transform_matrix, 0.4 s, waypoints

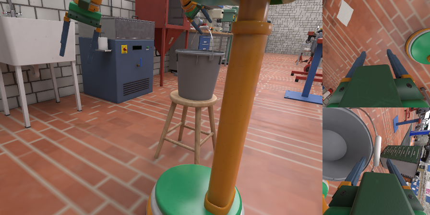R 229 -441 844, -31 -74 -60, -41 -47 78, 64. L 331 272 725, 29 14 -95, -54 -80 -28, 64. Camera -214 631 796, 51 -78 -35, -83 -56 4
right matrix: 0.858 -0.409 -0.313 0.229 -0.490 -0.466 -0.737 -0.441 0.155 0.785 -0.600 0.844; gripper: 0.064
left matrix: 0.792 -0.537 0.289 0.331 -0.590 -0.796 0.136 0.272 0.157 -0.278 -0.947 0.725; gripper: 0.064

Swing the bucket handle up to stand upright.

right matrix: 0.857 -0.408 -0.314 0.270 -0.492 -0.464 -0.737 -0.394 0.155 0.786 -0.599 0.877
left matrix: 0.792 -0.537 0.289 0.332 -0.590 -0.796 0.136 0.273 0.157 -0.278 -0.948 0.725
